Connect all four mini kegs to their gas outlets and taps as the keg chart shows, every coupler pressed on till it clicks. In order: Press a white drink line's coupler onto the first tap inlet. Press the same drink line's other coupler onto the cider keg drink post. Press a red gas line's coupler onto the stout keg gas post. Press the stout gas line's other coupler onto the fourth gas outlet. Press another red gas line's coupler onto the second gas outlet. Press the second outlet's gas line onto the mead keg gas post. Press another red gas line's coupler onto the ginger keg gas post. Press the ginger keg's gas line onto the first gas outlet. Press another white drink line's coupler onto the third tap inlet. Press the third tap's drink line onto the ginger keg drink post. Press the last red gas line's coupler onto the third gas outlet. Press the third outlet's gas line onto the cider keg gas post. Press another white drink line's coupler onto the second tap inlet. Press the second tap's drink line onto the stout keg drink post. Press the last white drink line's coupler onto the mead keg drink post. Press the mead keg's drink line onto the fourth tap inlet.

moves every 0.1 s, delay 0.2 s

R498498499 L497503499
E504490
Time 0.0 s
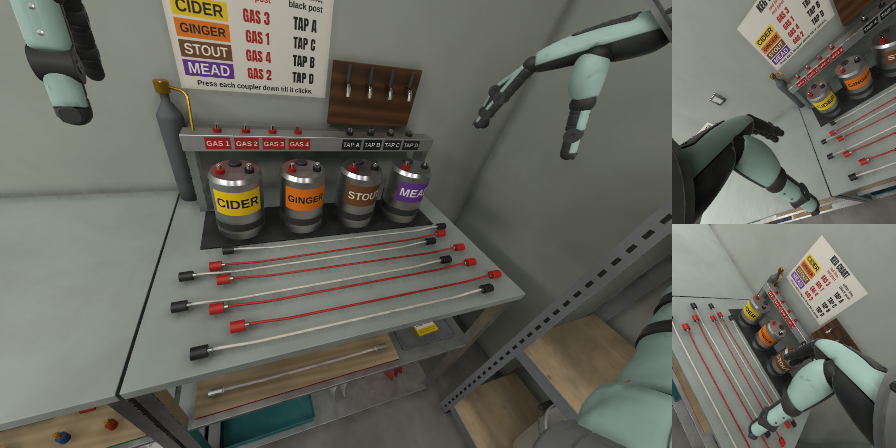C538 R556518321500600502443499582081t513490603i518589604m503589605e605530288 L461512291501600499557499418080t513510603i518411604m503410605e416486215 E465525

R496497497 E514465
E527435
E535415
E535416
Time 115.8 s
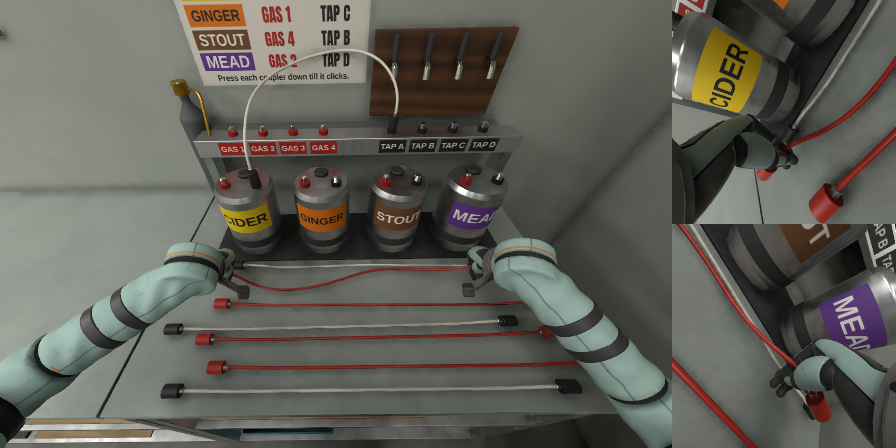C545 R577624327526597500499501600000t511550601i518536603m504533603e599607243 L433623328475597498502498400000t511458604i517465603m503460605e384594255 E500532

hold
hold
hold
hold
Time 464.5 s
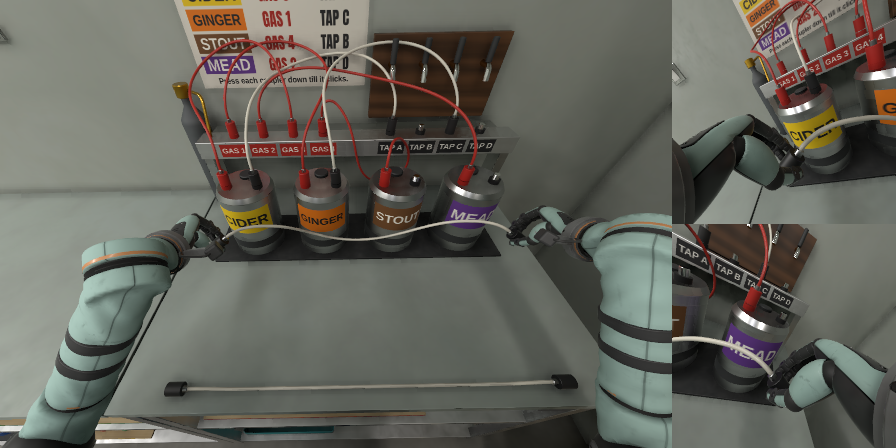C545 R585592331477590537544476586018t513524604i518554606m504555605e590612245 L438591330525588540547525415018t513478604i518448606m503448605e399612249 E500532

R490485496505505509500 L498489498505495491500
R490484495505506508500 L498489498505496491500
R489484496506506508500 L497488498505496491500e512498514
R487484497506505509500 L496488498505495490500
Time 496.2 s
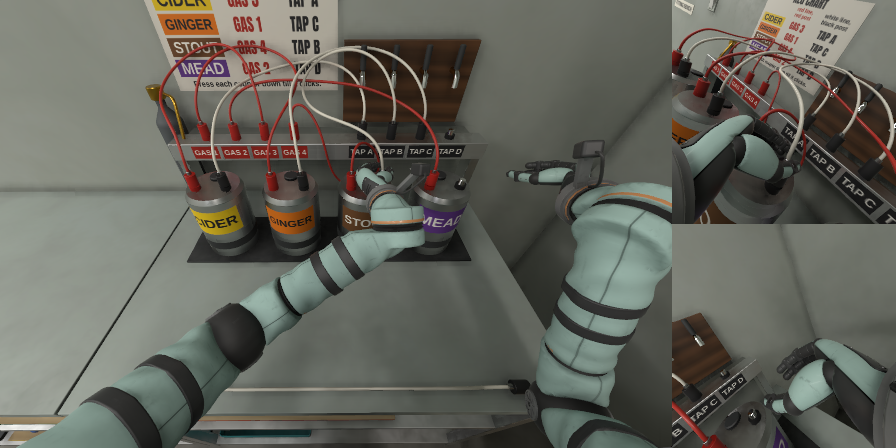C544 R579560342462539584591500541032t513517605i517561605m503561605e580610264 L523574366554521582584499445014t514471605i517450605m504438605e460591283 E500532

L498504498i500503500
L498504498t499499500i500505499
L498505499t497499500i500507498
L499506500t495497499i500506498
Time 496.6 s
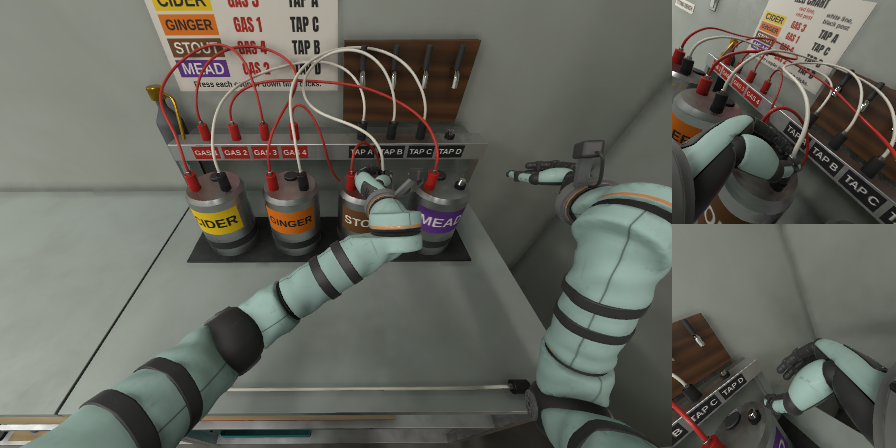C544 R579560343462539584591500541032t513517605i517561605m503561605e580610265 L523575365554521582584499445014t516471605i518450606m504438605e460592283 E500532

L499506500i500504498e504502498
L498507500
L498508501t494496498i499502499
L498508501
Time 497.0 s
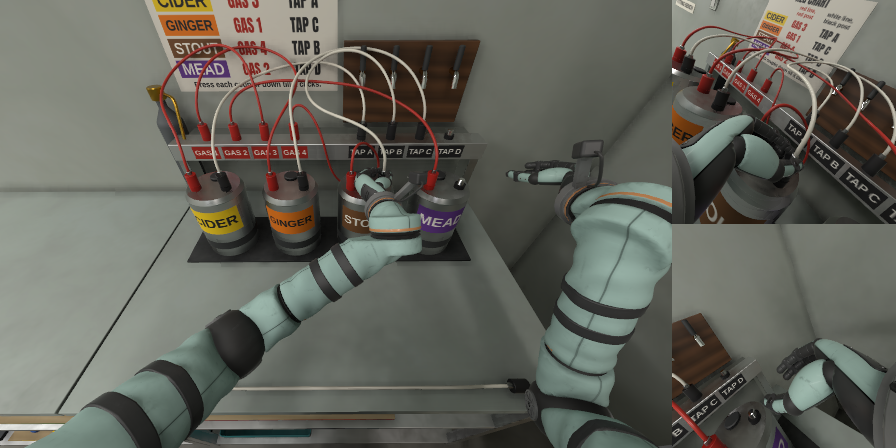C544 R579559343462539584591500541032t513517605i517561605m503561605e580610265 L523576365554520582584499445014t519471605i519451605m504438605e460594282 E500532

L498509501499500500500
L498511501
L498499500499500500500t489501501
hold
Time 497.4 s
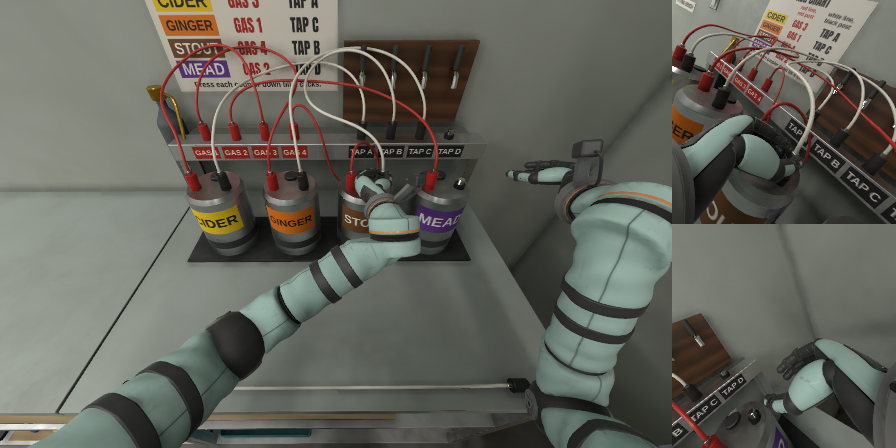C544 R579559343462539584591500541032t513517605i517561605m503561605e580611266 L523577366554520582584499445013t520470604i519449606m504438605e460594283 E500532

Lt489501501
Li500502499
Lt491499499m500498500
Lt492498498
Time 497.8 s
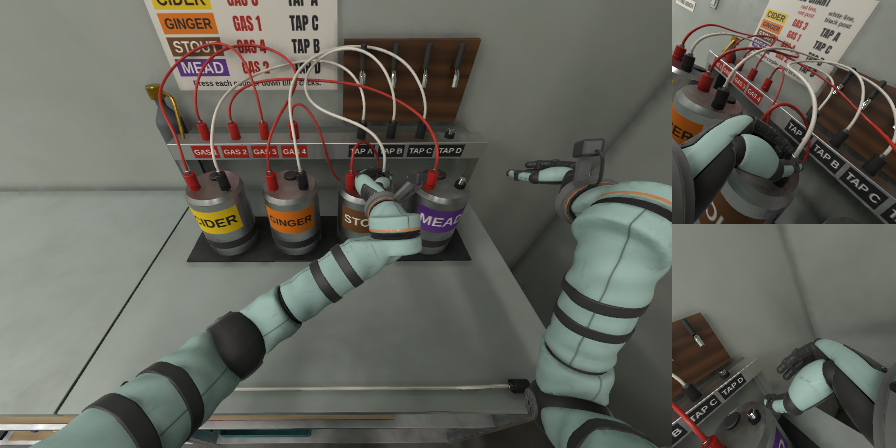C544 R579559343462539584591500541032t513517605i517561605m503561605e580610265 L523576365554520582584498445014t517472606i518451605m504439605e461594282 E500532

L498501500t495499499i499501500m500499500
L498499500t499500500i500501500m500501500
L498498500t500501501i500499500m500499500
L498498500t500502501i500498500m500498500
Lt499503500i500497500m500496500
Lt499503500i500497500m500495500
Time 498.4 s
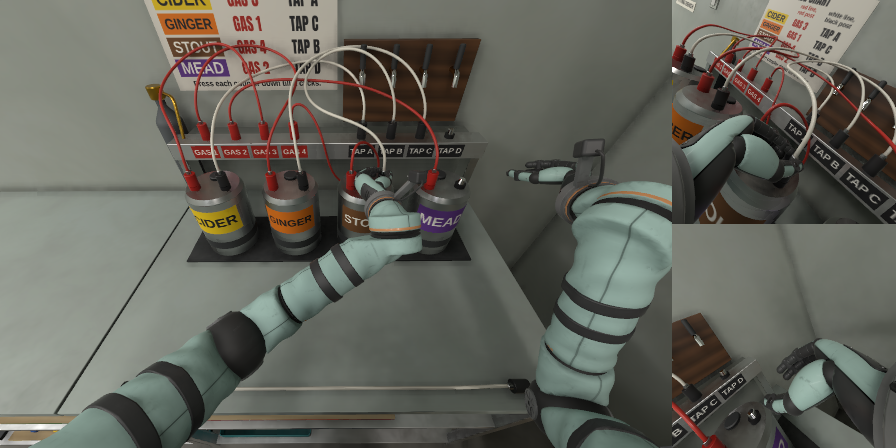C544 R579559342462539584591500541032t513517605i517561605m503561605e580610265 L523576365554521582584498445015t517472605i518450605m503440605e461594282 E500532

Lt498510499i500492500m500490500
Lt496515499i500489500m500485500
Lt497510499m500484500
Lt497504499m500485499
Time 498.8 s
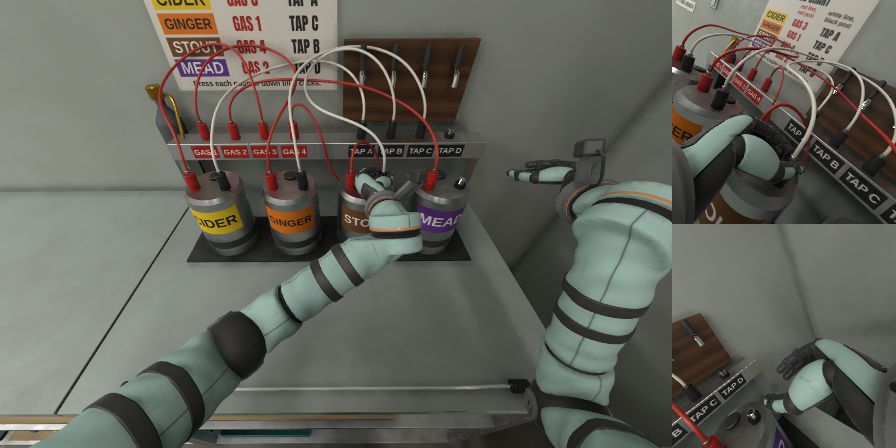C544 R579559342462539584591500541032t513517605i517561605m503561605e580610265 L523576365554521582584498445025t516478605i518444605m503437605e461593282 E500532

Lm500486499
Lt499499500
Lm500488498
L494498499
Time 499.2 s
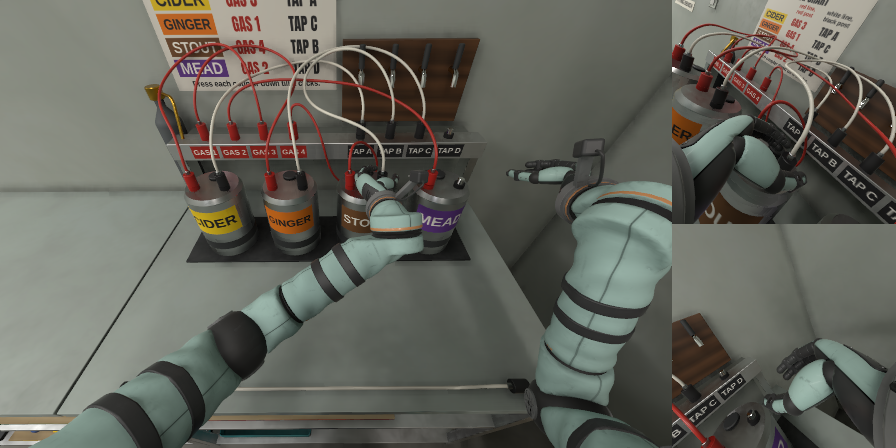C544 R579559343462539584591500541032t513517605i517561605m503561605e579610265 L524576365554521582584498445039t513485604i518437605m503429606e461593282 E500532

L492496496e496497503
L488494492
L484492487m500490499
L482492484e491508497
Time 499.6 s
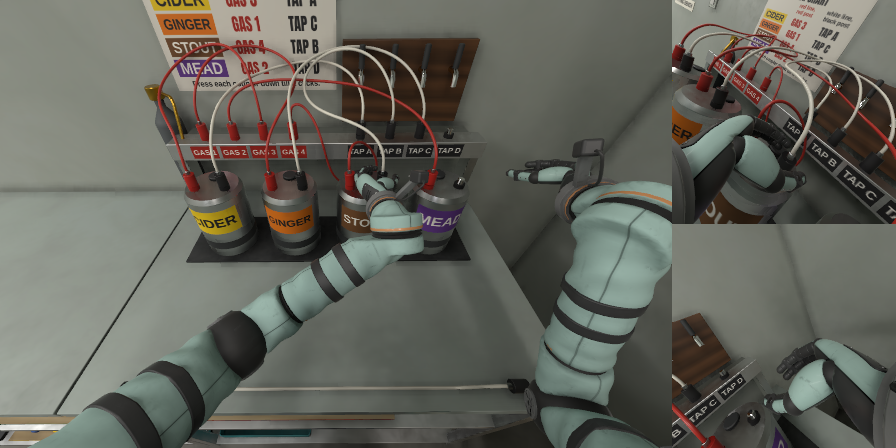C544 R579560343462539584591500541032t513517605i517561605m503561605e579610265 L523575364554520582584498445040t513485604i518437605m503426605e459594282 E500532

L481493481498498501500m500492499e493508497
L481496478496495502500m499494500e497508495
L482497476496494503500m500505501e499507495
L481496475495495503500m500510501e499506494
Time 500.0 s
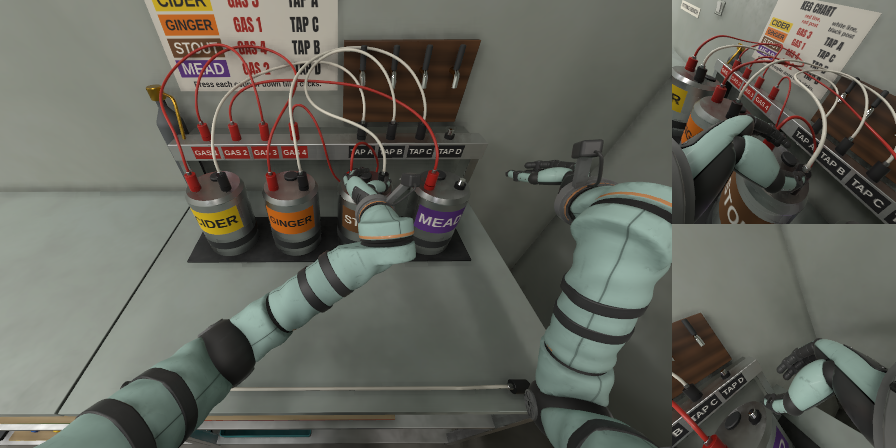C544 R579560342462539584591500541032t513517605i517561605m503561605e580610265 L516573357552523582585498447044t513485604i518437605m504418604e456599279 E500532

L479496477494495503500m500512501e500506494
L478496478495494503500m500509500e499505496
L477498479495494503500m500507500e499505496
L476498480494494503500m500505500e501506494
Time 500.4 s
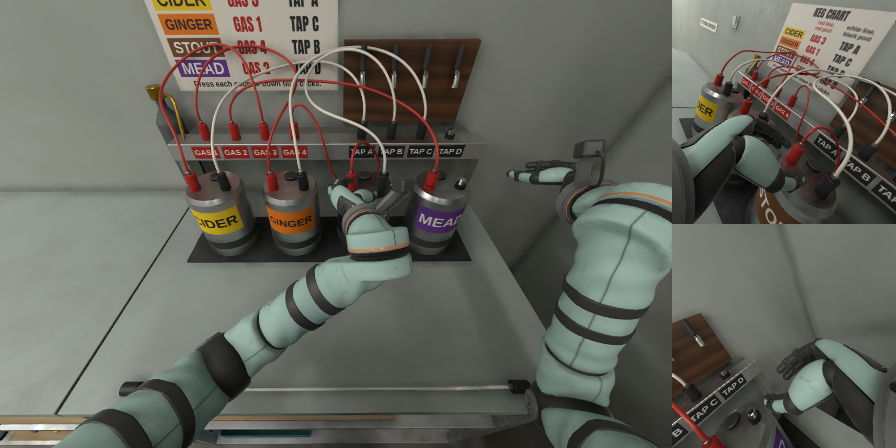C544 R579560342462539584591500541032t513517605i517561605m503561605e580610265 L508572347544531584589498454039t513485604i518437605m504428605e455603276 E500532

L477498481495494502500m500505500e501505494
L480498484496495502500m500504500e500503496
L485498489497496502500
L491498493e501500501
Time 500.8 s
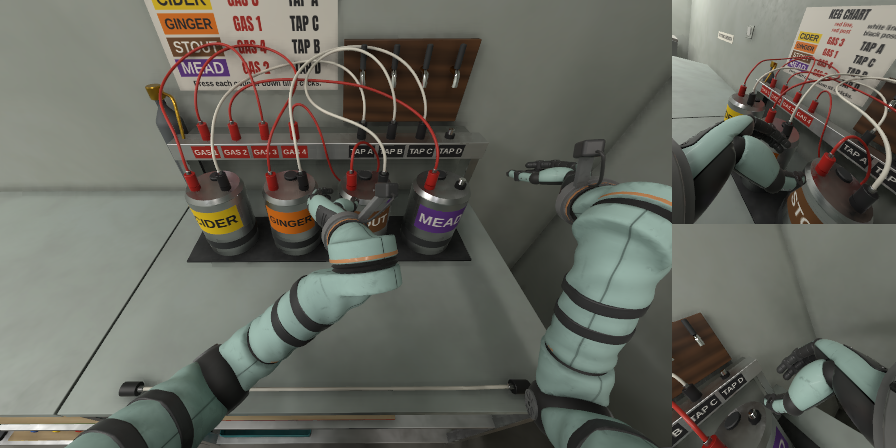C544 R579559342462539584591500541032t513517605i517561605m503561605e580610265 L498572338536539585592498461036t513485604i518437605m504435605e454606273 E500532

L495498496499499501500
hold
hold
L499499499
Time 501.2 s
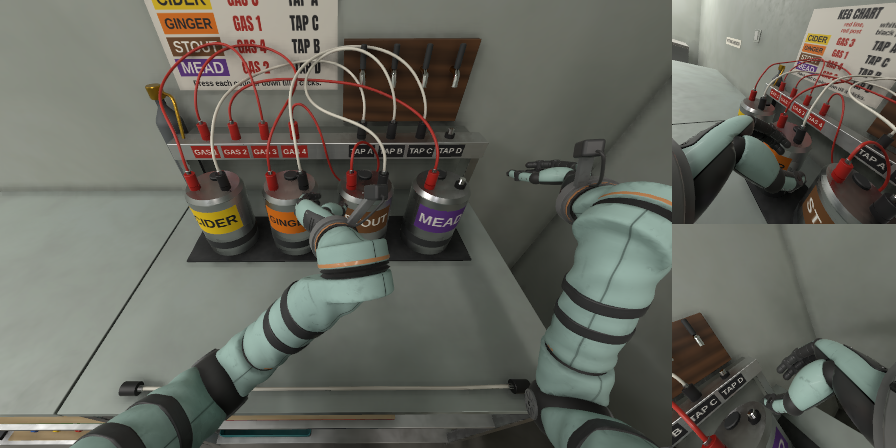C544 R579559342462539584591500541032t513517605i517561605m503561605e580610265 L494572336533542584593499464035t513485604i518437605m504437605e454606272 E500532

hold
B494505500
B483515500
B473525499
R491492490 B466532498
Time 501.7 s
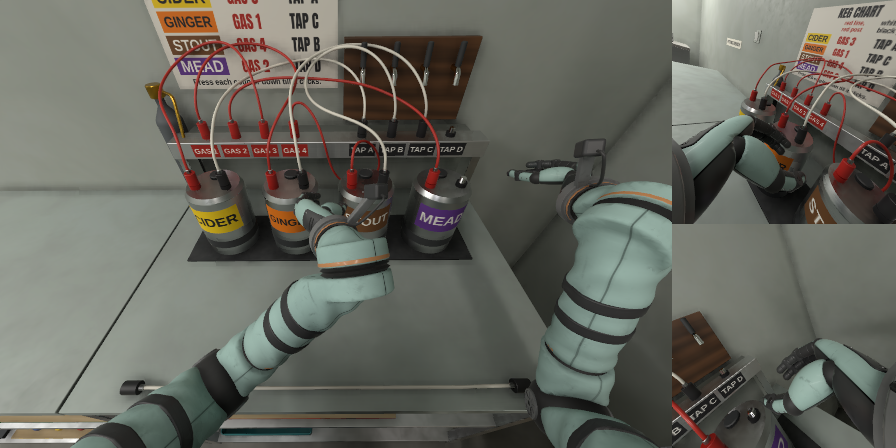C545 R578561341462539584591501541032t513517605i517561605m503561605e577610262 L493572335533543584593499464035t513485604i518437605m504437605e451606269 E500532

B462535499
B460533504
B466527503
B479518501
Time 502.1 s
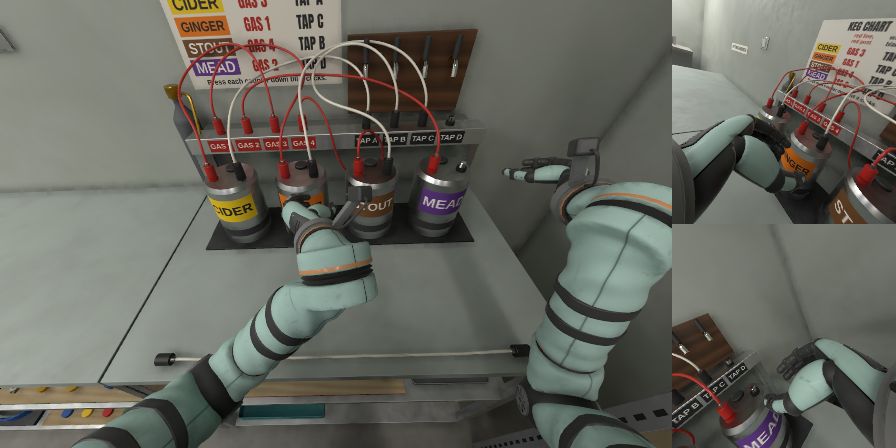C544 R572559341462537585591500541032t513517605i517561605m503561605e567611269 L486571335533541585593500464035t513485604i518437605m504437605e440609274 E500532

B492507500
hold
hold
hold
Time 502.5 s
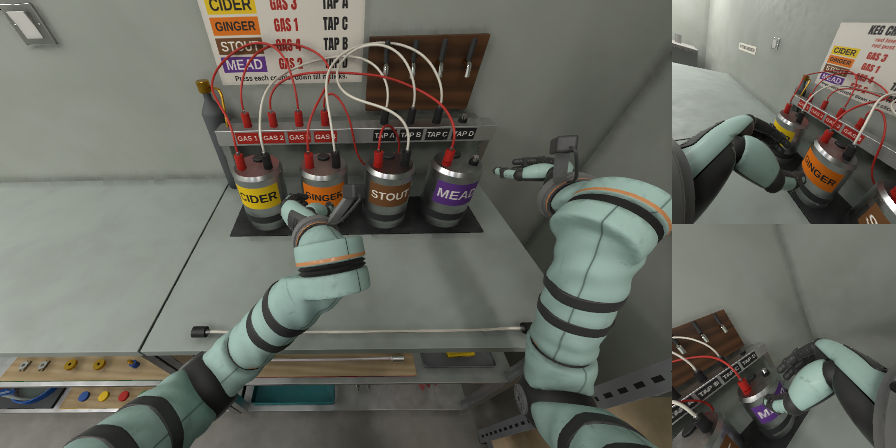C544 R572560344463539584591500541032t513517605i517561605m503561605e570611268 L487573337533542584593499464035t513485604i518437605m504437605e442609273 E500532

hold
hold
R496502501
hold
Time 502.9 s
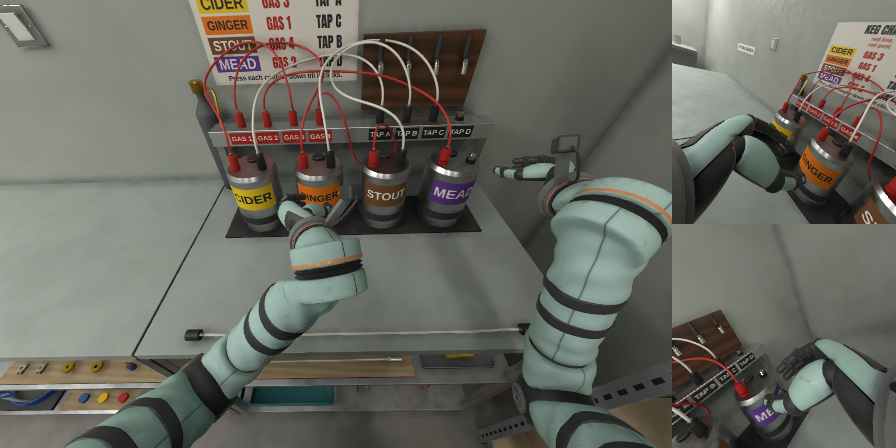C544 R571559343463538585591499541032t513517605i517561605m503561605e569611268 L486572336533542585593499464035t513485604i518437605m504437605e441609273 E500532

hold
hold
R497499496500499498500t500499500i500501500m500501500 L494501497500501501500
R498501495499498497500 L490503497499502503500t500496500i500503500m500501500
